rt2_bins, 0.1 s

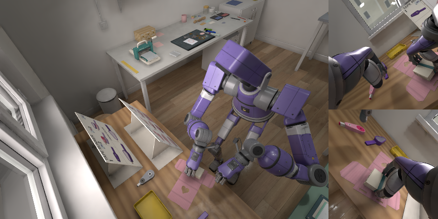R 513 -40 40, 1 -4 -100, 99 17 0, 49, tips 16 10 124, 21 75 125, 4 74 125, -13 74 122. L 522 95 143, 33 -10 -94, -90 28 -34, 0, tips 21 -44 80, 18 -47 124, 6 -44 74, -10 -40 66. Base. Camera 896 188 1001, -47 -50 -73, -66 74 -9

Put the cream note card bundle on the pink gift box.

0 128 128 125 128 128 128 165 128 128 128 128 128 128 128 128 128 128 128 128 128 128 128 128 128 128 255 128 128 128 128 128 128 128 128 128 128 128 128 128 128 128
